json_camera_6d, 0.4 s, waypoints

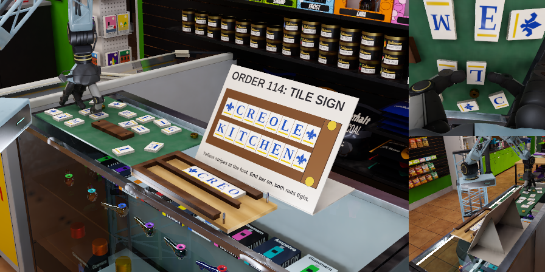R -416 -93 1912, 1 93 36, -71 -25 66, 44, tips 0 -35 158, 30 123 159, 0 32 161, -30 123 159. Camera 678, 1 -92 -39
{"arm": {"position": [-0.416, -0.093, 1.912], "rotation": [-0.705, 0.265, -0.658, -0.709, -0.250, 0.659], "gripper": 0.044, "thumb": [0.000, -0.035, 0.158], "index": [0.030, 0.123, 0.159], "middle": [0.000, 0.032, 0.161], "ring": [-0.030, 0.123, 0.159]}}

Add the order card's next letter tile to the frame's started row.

{"arm": {"position": [-0.416, -0.093, 1.912], "rotation": [-0.705, 0.269, -0.656, -0.709, -0.255, 0.657], "gripper": 0.028, "thumb": [0.000, -0.027, 0.158], "index": [0.030, 0.125, 0.157], "middle": [0.000, 0.022, 0.161], "ring": [-0.030, 0.125, 0.157]}}
